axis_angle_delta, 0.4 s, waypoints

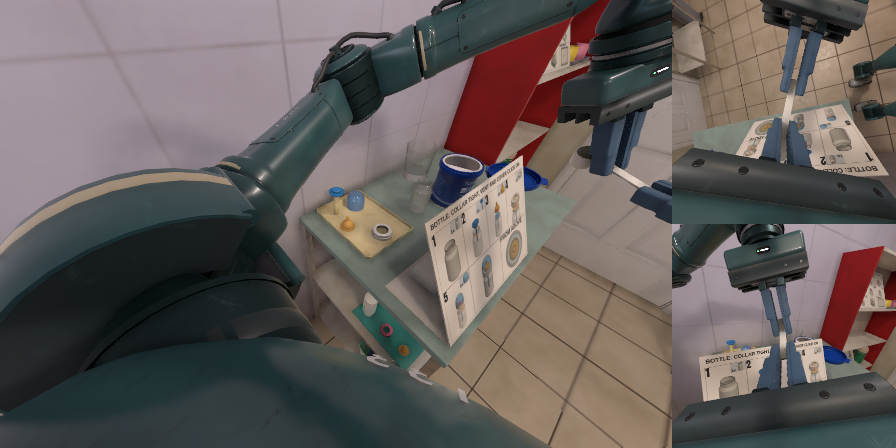R 514 -6 380, 46 89 -6, 85 -41 34, 9. L 536 48 392, 16 -39 -91, -85 41 -33, 9. Base. Head 51 44. Camera 81 64 538, 45 56 -69, 78 -63 0

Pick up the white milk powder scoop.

right position: 0.0 0.0 0.0; rotation: 0.21 0.40 -0.89 0.2; gripper: 0.6
left position: 0.0 0.0 0.0; rotation: 0.18 -0.01 -0.98 0.2; gripper: 2.8
base: 0.0 0.0 0.0
